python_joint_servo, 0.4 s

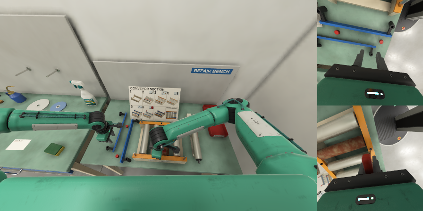R joints 67 18 -106 121 -121 83 30, 327 0 1027, 0 0 -100, -98 20 0, 15. L joints 88 60 -125 124 66 -60 -24, 413 294 1032, 0 -1 -100, -100 7 -1, 37. Torso joints 886. Base. Camera 133 1 1674, 65 -1 -76, -1 -100 0
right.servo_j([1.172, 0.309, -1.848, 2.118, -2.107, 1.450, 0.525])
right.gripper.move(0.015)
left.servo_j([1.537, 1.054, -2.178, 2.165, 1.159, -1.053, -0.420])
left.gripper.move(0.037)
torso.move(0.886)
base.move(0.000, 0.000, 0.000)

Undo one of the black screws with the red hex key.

right.servo_j([1.031, 0.344, -1.711, 2.117, -2.176, 1.568, 1.394])
right.gripper.move(0.000)
left.servo_j([1.535, 1.053, -2.178, 2.163, 1.158, -1.052, -0.421])
